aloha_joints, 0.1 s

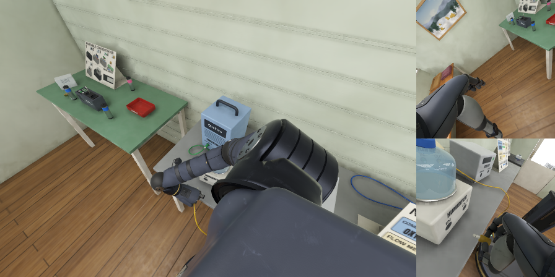R joints 23 34 -62 82 49 -107 -139, 305 -296 66, 4 -29 -96, -99 -14 0, 2, tips 18 34 106, 18 57 108, 6 45 63, -10 43 56, -22 42 51. L joints 71 52 -36 134 69 -113 62, 430 218 573, 0 0 -100, -100 0 0, 96, tips 15 12 123, 21 -106 124, 4 -106 125, -13 -107 122, -28 -104 102. Torso joints 938. Base. Head -58 50. Camera 91 -65 845, 34 -55 -77, -85 -53 0
[1.239, 0.910, -0.635, 2.341, 1.212, -1.981, 1.085, 1.00, 0.015, 0.012, 0.123, 0.021, -0.106, 0.124, 0.004, -0.106, 0.125, -0.013, -0.107, 0.122, -0.028, -0.104, 0.102, 0.393, 0.596, -1.075, 1.425, 0.856, -1.863, -2.426, 0.02, 0.018, 0.034, 0.106, 0.018, 0.057, 0.108, 0.006, 0.045, 0.063, -0.010, 0.043, 0.056, -0.022, 0.042, 0.051, 0.938, 0.000, 0.000, 0.000, -1.011, 0.872]

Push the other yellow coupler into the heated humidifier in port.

[1.239, 0.910, -0.635, 2.340, 1.212, -1.980, 1.085, 1.00, 0.015, 0.012, 0.123, 0.021, -0.106, 0.124, 0.004, -0.106, 0.125, -0.013, -0.107, 0.122, -0.028, -0.104, 0.102, 0.393, 0.596, -1.075, 1.425, 0.856, -1.863, -2.426, 0.00, 0.019, 0.047, 0.100, 0.022, 0.044, 0.100, 0.006, 0.045, 0.064, -0.011, 0.043, 0.055, -0.021, 0.041, 0.051, 0.938, 0.000, 0.000, 0.000, -1.008, 0.871]
